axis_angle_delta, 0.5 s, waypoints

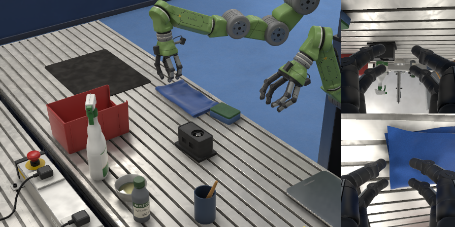R 628 -331 54, -1 14 -99, -3 99 14, 34, tips 18 -25 147, 18 25 147, -18 25 147, -18 -25 147. L 552 161 141, 70 -5 -71, 8 100 0, 39, tips 18 28 147, 18 -28 147, -18 -28 147, -18 28 147. Camera 1650 1285 1055, -45 -72 -52, -83 55 -3

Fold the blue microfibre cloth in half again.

right position: -0.8 0.3 -3.7; rotation: 0.03 0.10 -0.99 1.3; gripper: 3.4; thumb: 0.0 0.0 0.0; index: 0.0 0.0 0.0; middle: 0.0 0.0 0.0; ring: 0.0 0.0 0.0
left position: 0.0 0.0 0.0; gripper: 3.9; thumb: 0.0 0.1 0.0; index: 0.0 0.0 0.0; middle: 0.0 0.0 0.0; ring: 0.0 0.0 0.0
